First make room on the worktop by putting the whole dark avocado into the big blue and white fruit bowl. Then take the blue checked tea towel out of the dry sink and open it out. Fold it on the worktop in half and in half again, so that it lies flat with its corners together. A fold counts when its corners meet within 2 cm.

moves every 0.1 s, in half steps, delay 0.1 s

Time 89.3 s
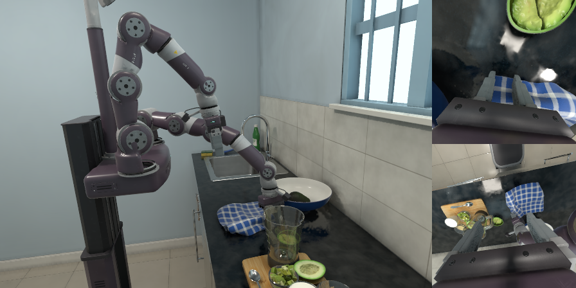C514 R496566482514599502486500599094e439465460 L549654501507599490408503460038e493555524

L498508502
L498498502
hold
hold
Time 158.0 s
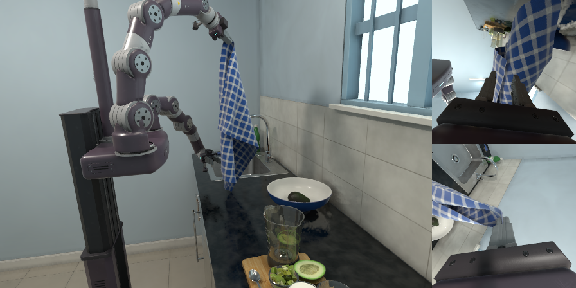C514 R516462571552548570506415553002e446452476 L493613597539502408592499539035e449558613

L513510467510528505500
L511506465510520503500
L511506461506512500500
L509506459
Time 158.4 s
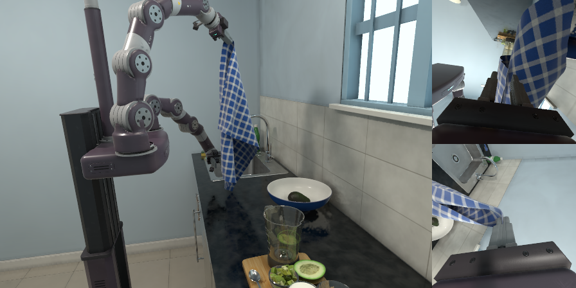C514 R516462571552548571506415553002e446452476 L496616591521510403598500521030e456560609

L506504456
L503500458
L503500464
L502500472
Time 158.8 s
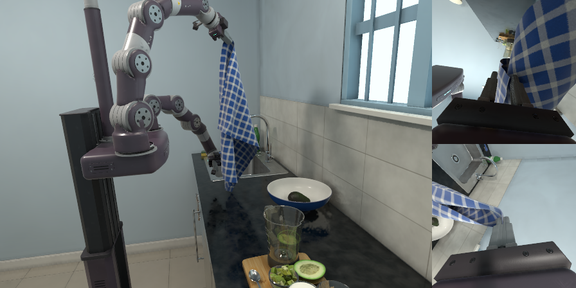C514 R516462571552548571506415553002e445452476 L498617582520510403598500521030e460557606

L500500478
L499498482
L499498488
hold
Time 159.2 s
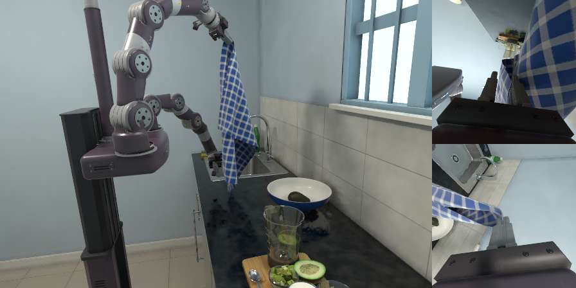C514 R516462571552548571506415553002e446452476 L499617577521510403598500521030e462555604

hold
hold
hold
hold
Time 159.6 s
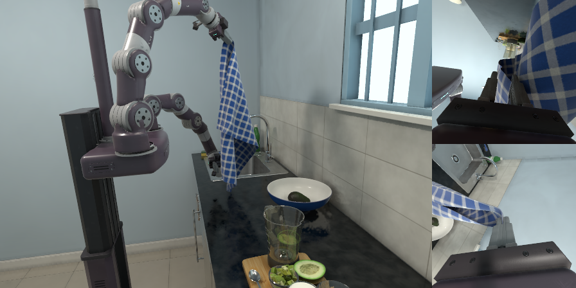C514 R516462571552548571506415553002e446452476 L499617577521510403598500521030e462554604

hold
hold
hold
hold
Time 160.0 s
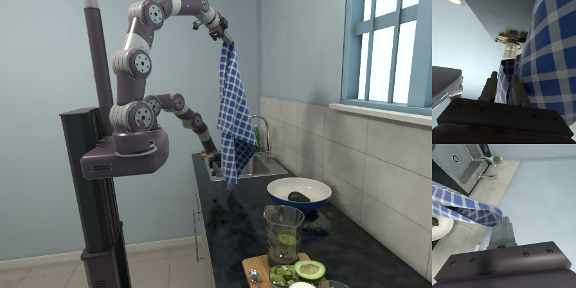C514 R516462571552548571506415553002e446452476 L499617577521510403598500521030e462554604

hold
hold
hold
hold
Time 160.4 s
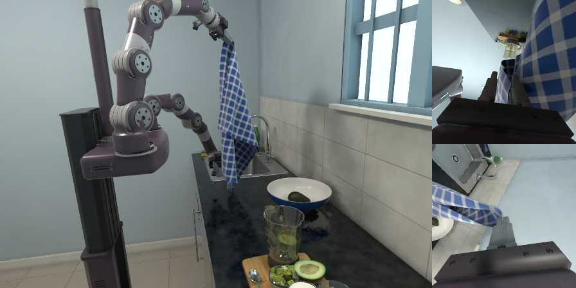C514 R516462571552548571506415553002e446452476 L499617577521510403598500521030e462554604

hold
L498498498500500500490
L502498494
L505498492500500500481
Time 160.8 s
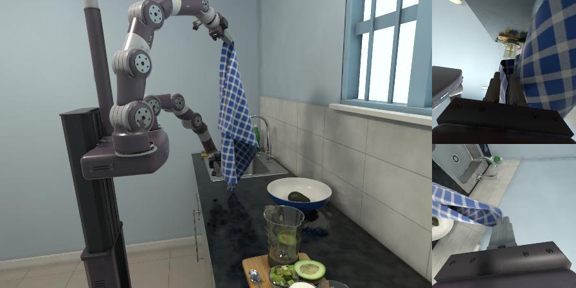C514 R516462571552548571506415553002e446452476 L499617577521510403598500521020e462555604

L504498494
L504498496
L502498496
hold
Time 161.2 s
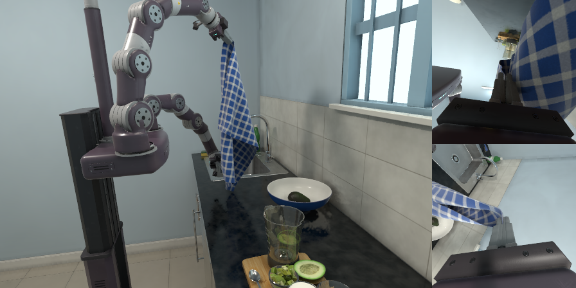C514 R516462571552548571506415553002e446452476 L500617577521510403598500521005e463555604

hold
hold
hold
hold
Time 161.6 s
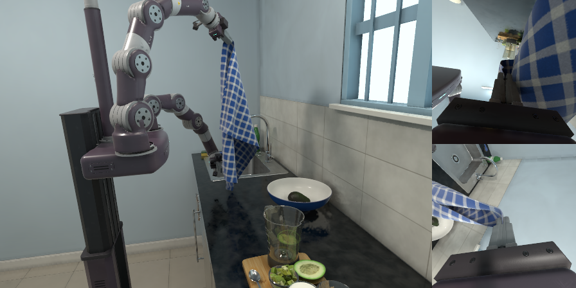C514 R516462571552548571506415553002e446452476 L500617577521510403598500521005e463555603

hold
hold
hold
hold
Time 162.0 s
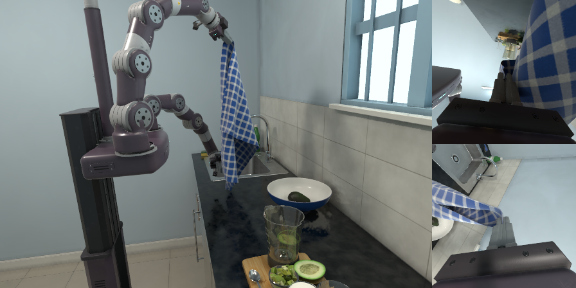C514 R516462571552548571506415553002e446452476 L500617577521510403598500521005e463555603

hold
hold
hold
hold
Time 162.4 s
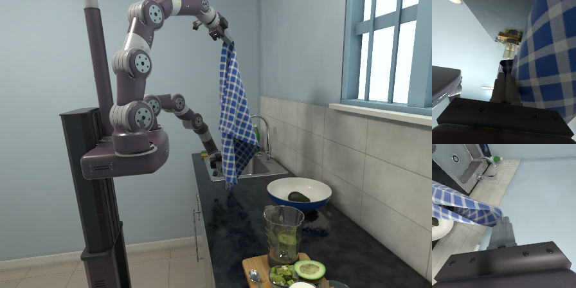C514 R516462571552548571506415553002e446452476 L500617577521510403598500521005e463555603

hold
hold
hold
hold
